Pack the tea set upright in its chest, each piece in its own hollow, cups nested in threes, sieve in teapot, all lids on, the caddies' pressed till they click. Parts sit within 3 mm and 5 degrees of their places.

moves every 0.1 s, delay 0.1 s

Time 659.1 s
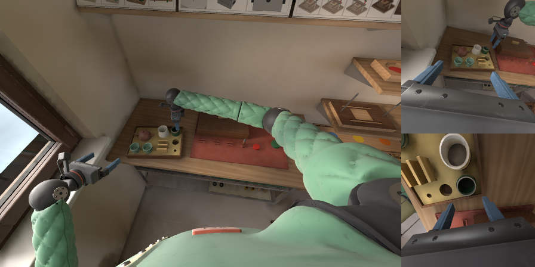C553 R470687413499600500500500600065e584621359 L403646334519549585598501478110e419676178 E487552

R551499493
R552499494500500499511
R551500493
R552499492
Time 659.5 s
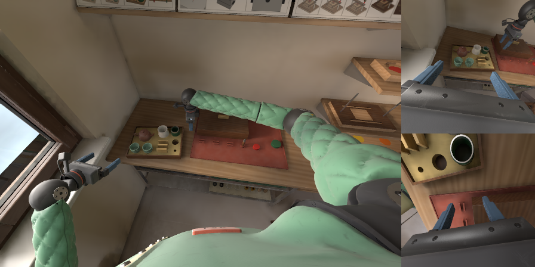C553 R492686409500600500500500600067e606618353 L403646334519549585598501478110e418676178 E487552

R552498492
R551498492
R550499492e539488484
R552499493500501500500
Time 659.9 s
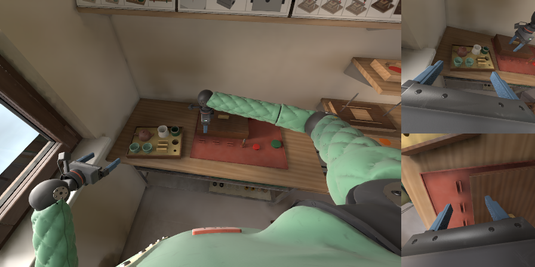C553 R510686407500600500500500600076e620615347 L403646334519549585598501478110e418676178 E487552

R551498493
R551498491
R551499492
R550499493
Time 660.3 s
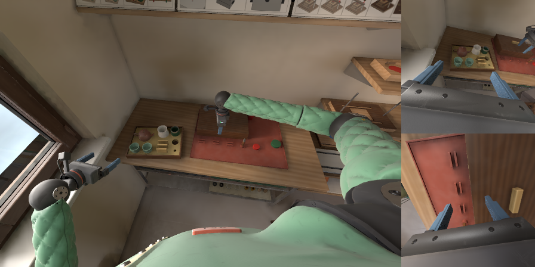C553 R532685404499600500501500600076e637609339 L403646334519549585598501478110e418676178 E487552

R549499494
R550499493
R550499493e529480480
R550500492
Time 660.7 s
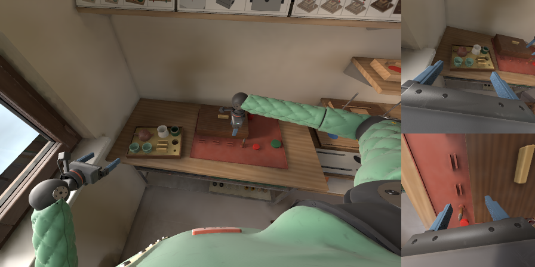C553 R555686401499600500501500600076e654600327 L402646334519549585598501478110e417676178 E487552

R552500492
R551499492
R551497493
R549496493
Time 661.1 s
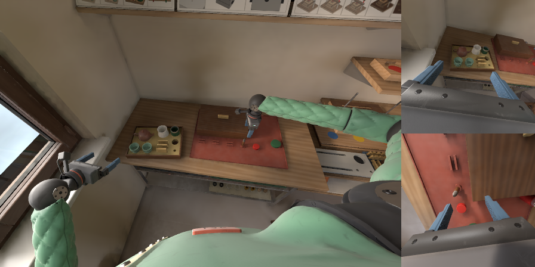C553 R573686399499600500501500600076e663593319 L402646334519549585598501478110e417676178 E487552

R552497493
R551498493
R552499493
R551498493
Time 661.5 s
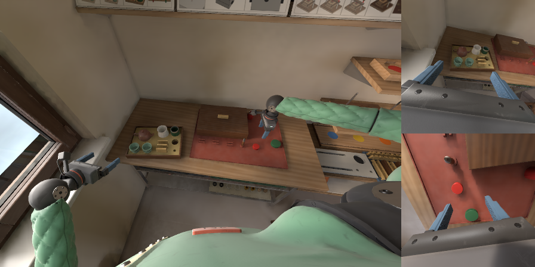C553 R597686396499600500501500600076e674582307 L402646335519549585598501478110e417676179 E487552

R550502493
R549508494
R535520496
R520530497e497507503
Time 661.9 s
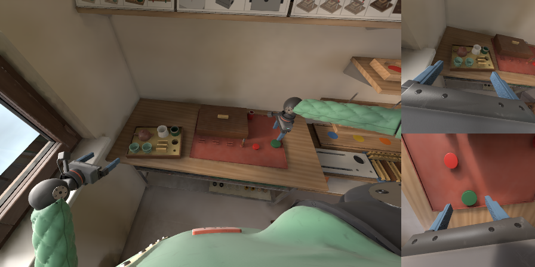C553 R617688394499600500501500600076e678576300 L402646335519549585598501478110e416676179 E487552

R507531498
R502525499
R499518498
R499510498
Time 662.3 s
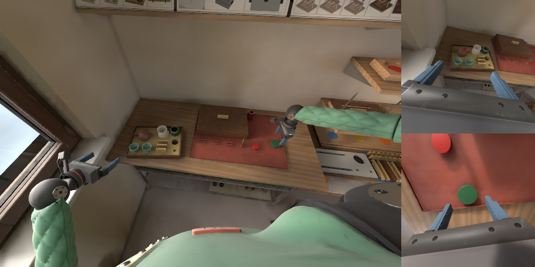C553 R620701393499600499501501600076e676580302 L402646335519549585598501478110e416676179 E487552

hold
hold
R499498498
hold
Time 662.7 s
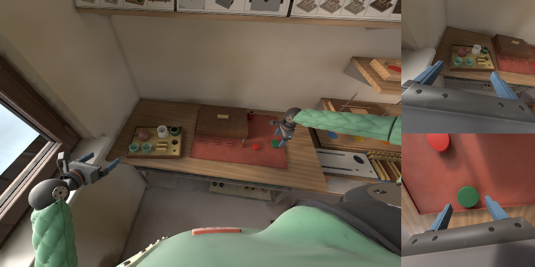C553 R620703393500600500501500600076e676581302 L402646335519549585598501478110e417676179 E487552

R499499499
hold
R498498499
R497498499
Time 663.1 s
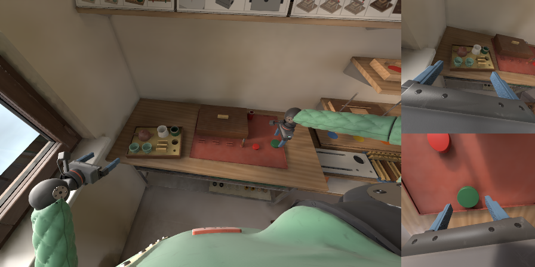C553 R620703393500600500501500600076e676581302 L402646335519549585598501478110e417676179 E487552

hold
hold
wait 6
R500501499
R500504499
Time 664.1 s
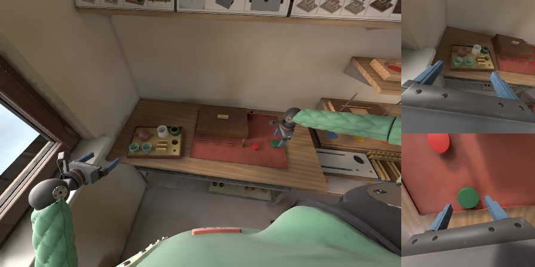C553 R620703394500600500501500600076e676581303 L402646335519549585598501478110e417676179 E487552

R500509498
R501513498
R501516498
R500515499
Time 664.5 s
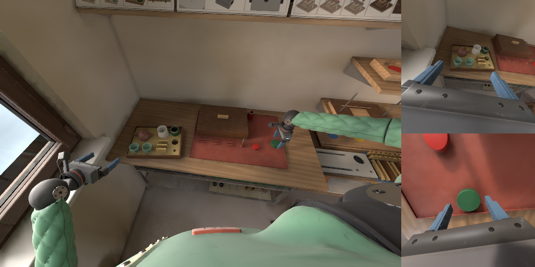C553 R620709393500600500501500600076e675584304 L402646335519549585598501478110e417676179 E487552

R499511500
R499506500
R499502499
hold
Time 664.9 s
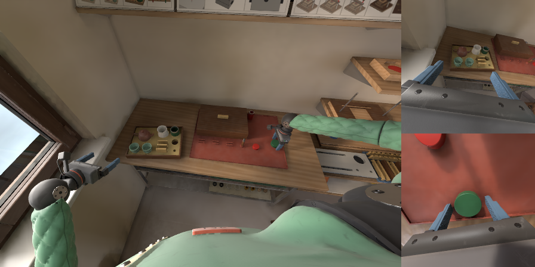C553 R620713393500600500501500600076e674586304 L402646335519549585598501478110e417676179 E487552

hold
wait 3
R500497499
hold
hold
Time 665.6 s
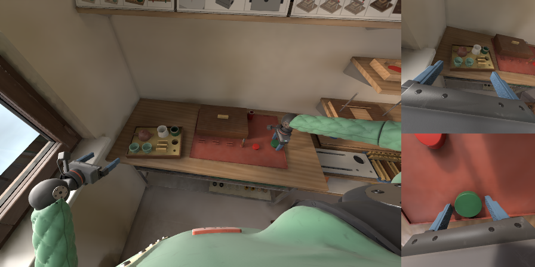C553 R620713393500600500501500600076e674586304 L402646335519549585598501478110e417676179 E487552

hold
R499498498500500500460
R499498498500500500460
R499498499500500500460
R499498499500500500460
R499498499501500500490
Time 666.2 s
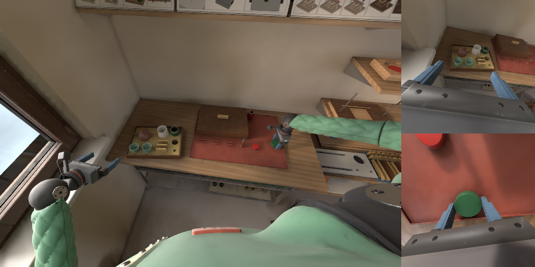C553 R620713393499600500501500600058e674586304 L402646335519549585598501478110e417676179 E487552

R500498499501500500490
R500498499500500500490
hold
hold
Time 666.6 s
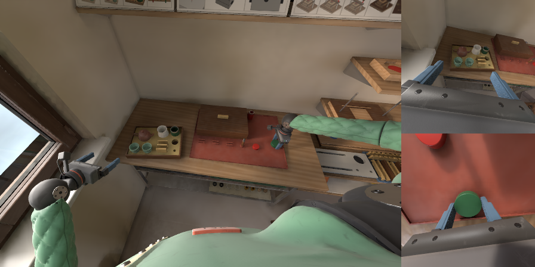C553 R620713393499600500501500600057e674586304 L402646335519549585598501478110e417676179 E487552

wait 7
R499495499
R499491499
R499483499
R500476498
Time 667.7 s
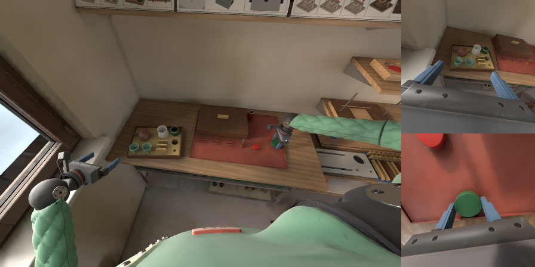C553 R620711393499600500501500600057e674585304 L402646335519549585598501478110e417676179 E487552

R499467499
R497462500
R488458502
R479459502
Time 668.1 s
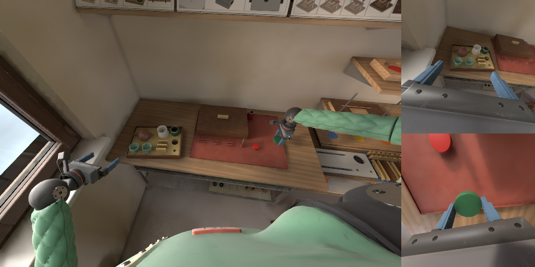C553 R620700393499600500501500600057e677579302 L402646335519549585598501478110e416676179 E487552

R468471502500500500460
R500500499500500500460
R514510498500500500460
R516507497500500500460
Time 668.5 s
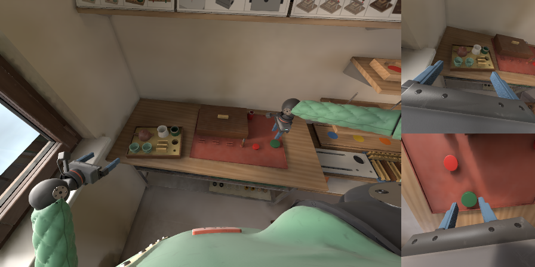C553 R613690395499600500501500600044e677578302 L402646335519549585598501478110e417676179 E487552

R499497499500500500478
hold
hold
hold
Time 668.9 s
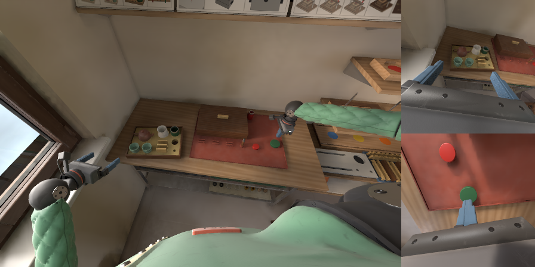C553 R616692394500600500501500600000e677577301 L402646335519549585598501478110e416676179 E487552

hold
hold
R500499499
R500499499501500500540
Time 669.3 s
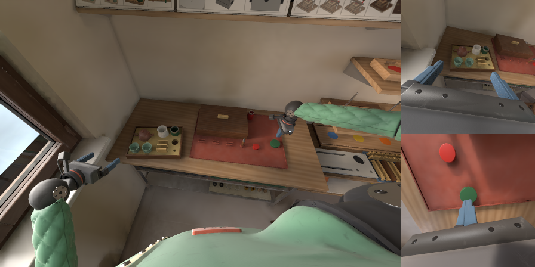C553 R617692394500600500501500600000e678577301 L402646335519549585598501478110e417676179 E487552

R499499499501500500540
R500500499500500500540
R501503499500500500540
R502507499500500500532
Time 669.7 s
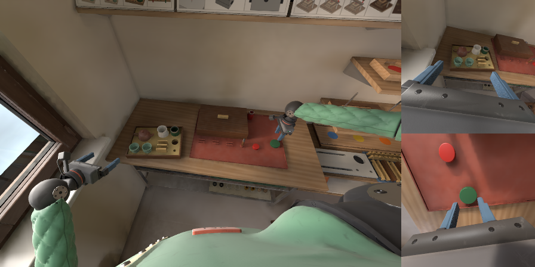C553 R617693394500600500501500600054e678577301 L402646335519549585598501478110e417676179 E487552

R502510498
R503512499
R504513499
R503513498
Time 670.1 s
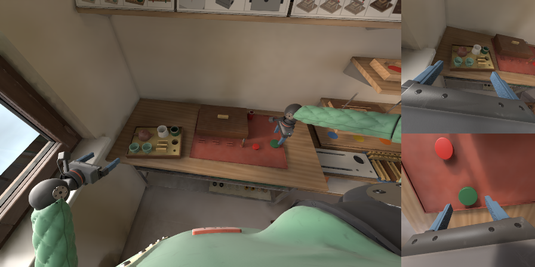C553 R618698394499600500501500600076e677580302 L402646335519549585598501478110e417676179 E487552

R502513498
R502514498
R502513498
R500511498
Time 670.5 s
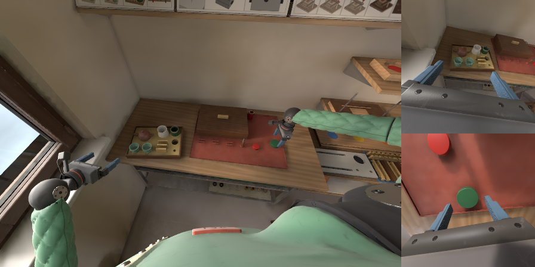C553 R619704394499600500501500600076e676582302 L402646335519549585598501478110e417676179 E487552

R500508498
R500505499
hold
R499499499
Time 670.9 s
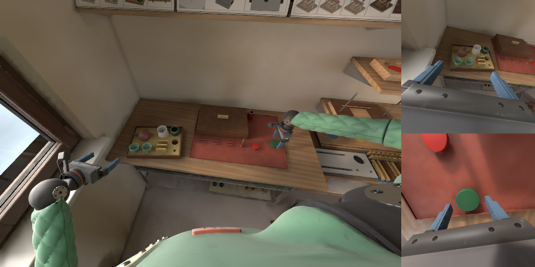C553 R620708394499600500501500600076e675584303 L402646335519549585598501478110e417676179 E487552

hold
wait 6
R499504499
R499509498500499500500
R498513498
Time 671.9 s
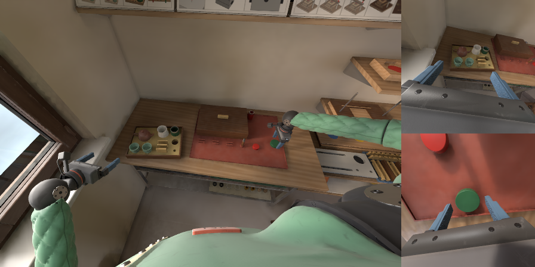C553 R619710393499600500500500600076e674586303 L402646335519549585598501478110e417676179 E487552

R498511499500500500500
R499507499
hold
hold
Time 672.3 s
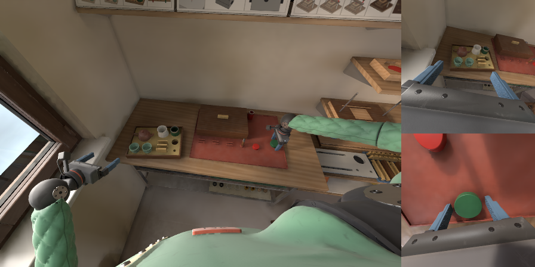C553 R619714393499600500501500600076e673588304 L402646335519549585598501478110e417676179 E487552

R499498498
hold
hold
R500498499500500500495
hold
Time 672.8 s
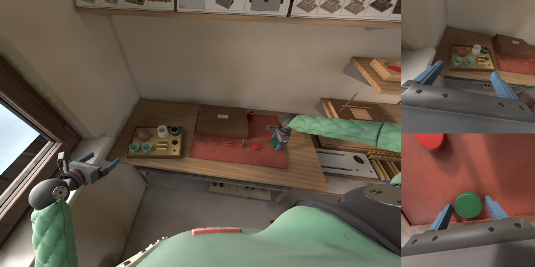C553 R619714393499600500500500600076e673588304 L402646335519549585598501478110e417676179 E487552

hold
R499498499500500500495
hold
R499498499500500500495
